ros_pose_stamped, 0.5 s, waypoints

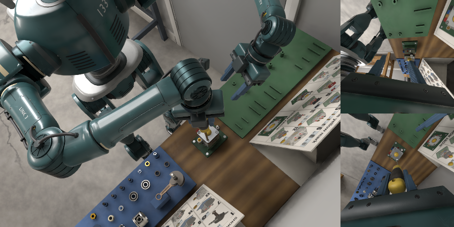R 461 49 236, 0 0 -100, 67 74 0, 33. L 416 198 160, -22 -54 -81, 93 -38 0, 60. Base. Camera 692 -94 888, -42 14 -89, 66 72 -20
right_pose: {position: {x: 0.4605, y: 0.0489, z: 0.2363}, orientation: {x: 0.359, y: 0.934, z: 0.002, w: 0.001}}
right_gripper: {position: 0.0327}
left_pose: {position: {x: 0.4162, y: 0.1976, z: 0.1600}, orientation: {x: 0.790, y: 0.530, z: -0.255, w: 0.172}}
left_gripper: {position: 0.0598}
base: {forward: 0.0000, left: 0.0000, turn_left: 0.000}

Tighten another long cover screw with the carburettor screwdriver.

right_pose: {position: {x: 0.4588, y: 0.0486, z: 0.2342}, orientation: {x: 0.625, y: 0.781, z: 0.000, w: 0.002}}
right_gripper: {position: 0.0000}
left_pose: {position: {x: 0.4165, y: 0.1977, z: 0.1598}, orientation: {x: 0.790, y: 0.530, z: -0.256, w: 0.172}}
base: {forward: -0.0001, left: 0.0001, turn_left: 0.000}
